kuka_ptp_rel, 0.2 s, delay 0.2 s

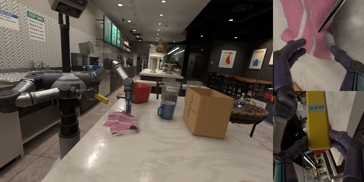R joints 76 28 98 129 22 37 70, 294 102 961, 38 91 -17, -22 -9 -97, 26, tips 0 -17 96, 8 19 96, -8 20 96. L joints 133 12 -2 76 31 -33 -67, 490 206 909, 49 -31 -81, -69 44 -58, 33, tips 0 22 96, 8 -22 96, -8 -22 96. Torso joints 227. Camera 1007 -164 1176, -76 61 -22, 61 79 8

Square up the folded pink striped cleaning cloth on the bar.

R: GRIP(11.1)
L: GRIP(32.6)
L: SET_thumb({thumb_x 0.0, thumb_y -2.8, thumb_z 0.0})
L: SET_index({index_x 0.0, index_y 3.3, index_z 0.0})
L: SET_middle({middle_x 0.0, middle_y 3.0, middle_z -0.1})
